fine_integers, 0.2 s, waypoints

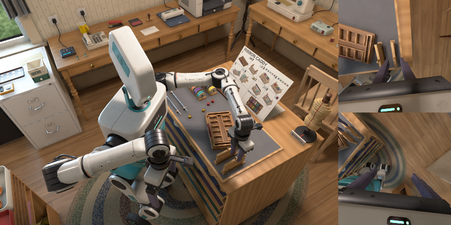R 326 -296 416, 0 0 -100, 0 -100 0, 128. L 518 95 137, 0 0 -100, 79 -61 0, 40. Base. Camera 533 -607 1212, -31 59 -75, 91 41 -6
32592,-29590,41624,-31415,0,-7,12800,51797,9515,13704,28200,13810,57,4014,0,0,0

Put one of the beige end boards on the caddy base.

32614,-29583,41616,-31416,2,-2,12800,51936,9690,11204,28260,13687,57,4014,13,18,1
